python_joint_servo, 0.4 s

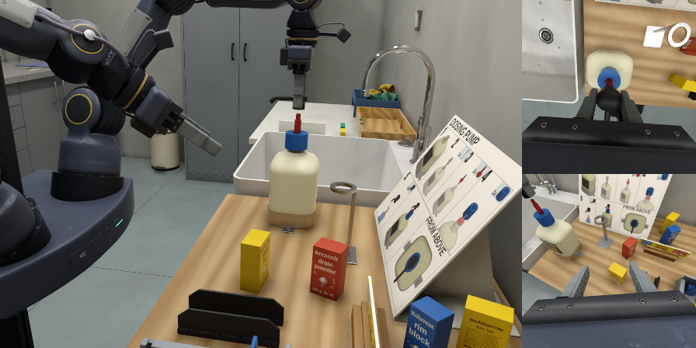R joints -61 -4 -34 131 -58 14 40, 421 -77 270, 69 39 -61, 48 -87 0, 66. L joints -5 30 3 64 -22 89 9, 539 242 287, 0 1 -100, 0 -100 -1, 37. Torso joints 505. Base. Camera 618 -718 454, -15 93 -34, 98 17 3
right.servo_j([-1.058, -0.077, -0.597, 2.291, -1.009, 0.241, 0.703])
right.gripper.move(0.066)
left.servo_j([-0.092, 0.525, 0.048, 1.112, -0.376, 1.554, 0.149])
left.gripper.move(0.037)
torso.move(0.505)
base.move(0.000, 0.000, 0.000)

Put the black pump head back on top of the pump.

left.servo_j([-0.089, 0.526, 0.047, 1.129, -0.376, 1.536, 0.152])
left.gripper.move(0.000)
